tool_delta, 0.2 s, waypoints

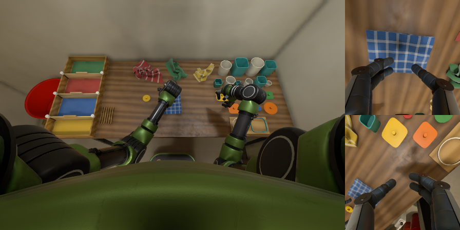R 288 722 369, 0 99 14, 70 10 -71, 26, tips 0 -22 146, 12 21 147, -12 21 147. L -4 823 451, 0 100 6, -5 -6 100, 36, tips 0 27 146, 12 -26 146, -12 -26 147. Base. Head 0 69. Camera 905, 0 93 36, 100 0 0

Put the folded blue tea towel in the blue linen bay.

R500500500t500500500i500500500m500500500 L502447489501500500501t500500500i500499500m500500500 E500500
